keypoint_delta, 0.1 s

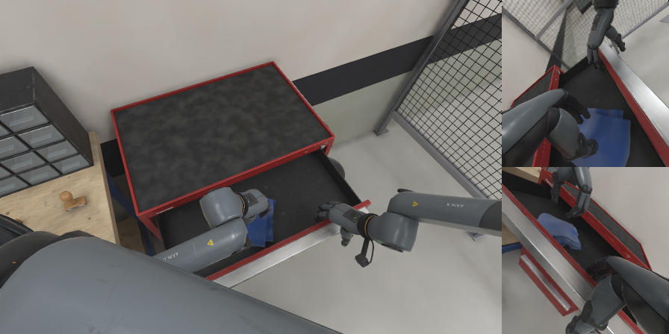R 242 759 262, -1 100 1, -61 -2 79, 84, tips 17 -4 124, 28 97 125, 6 97 125, -17 97 121. L 4 710 278, -12 99 1, -76 -9 -64, 39, tips 17 -19 123, 26 -75 125, 6 -75 125, -15 -76 121. Camera 1673, 0 84 53, 100 0 0

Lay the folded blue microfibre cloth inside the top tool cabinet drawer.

R502500495t500500500i500500500m500500500r500500500 L500500500497500496503501502t500500500i500500500m500500499r500500500
